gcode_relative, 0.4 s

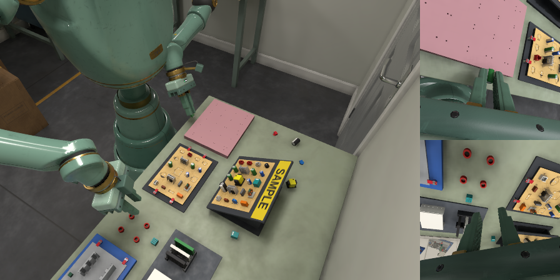R 334 -376 923, 30 17 -94, -50 87 0, 26. L 243 20 860, 55 -28 -79, 4 -93 36, 11. Base. Camera 650 -555 1585, -30 54 -79, 86 51 1

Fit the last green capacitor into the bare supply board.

T2 G91 G1 X6.5 Y-23.8 Z1.4 A-6.4 B9.3 C9.8 S8.4
